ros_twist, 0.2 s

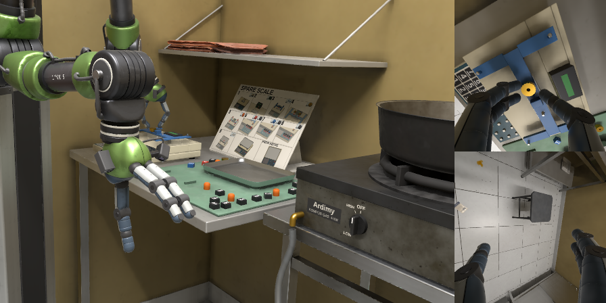R 335 -397 148, 48 -34 -81, 66 -47 59, 126, tips 0 -75 146, 12 74 147, -12 74 147. L 63 728 114, -1 0 -100, 97 25 -1, 28, tips 0 23 146, 12 -22 147, -12 -22 147. Base. Camera 498 -1076 423, -8 97 -21, 99 9 5

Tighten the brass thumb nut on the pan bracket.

right_twist: {linear: {x: 0.000, y: 0.000, z: 0.000}, angular: {x: 0.00, y: 0.00, z: 0.00}}
right_gripper: {position: 0.126}
right_thumb: {thumb_x: 0.000, thumb_y: 0.000, thumb_z: 0.000}
right_index: {index_x: 0.000, index_y: 0.000, index_z: 0.000}
right_middle: {middle_x: 0.000, middle_y: 0.000, middle_z: 0.000}
left_twist: {linear: {x: 0.000, y: 0.005, z: 0.001}, angular: {x: -0.02, y: -0.03, z: 2.01}}
left_gripper: {position: 0.028}
left_thumb: {thumb_x: 0.000, thumb_y: 0.000, thumb_z: 0.000}
left_index: {index_x: 0.000, index_y: 0.000, index_z: 0.000}
left_middle: {middle_x: 0.000, middle_y: 0.000, middle_z: 0.000}
cmd_vel: {linear: {x: 0.000, y: 0.000}, angular: {z: 0.00}}
